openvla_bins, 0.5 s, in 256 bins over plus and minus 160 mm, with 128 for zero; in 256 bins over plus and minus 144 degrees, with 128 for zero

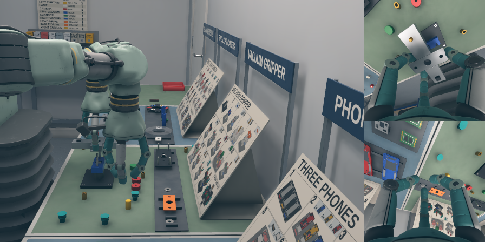R -127 117 897, -4 96 29, 3 -29 96, 27, tips 0 -21 147, 19 10 146, -19 10 146. L -245 56 1183, -4 96 29, 6 29 -95, 54, tips 0 53 147, 22 -14 149, -22 -14 149. Base. Camera 523, 4 -96 -28

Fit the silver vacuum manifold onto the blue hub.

128 128 128 128 128 128 49 128 128 128 128 128 128 128 128 128 129 135 128 128 128 128 70 128 128 128 128 128 128 128 128 128 128 128 128
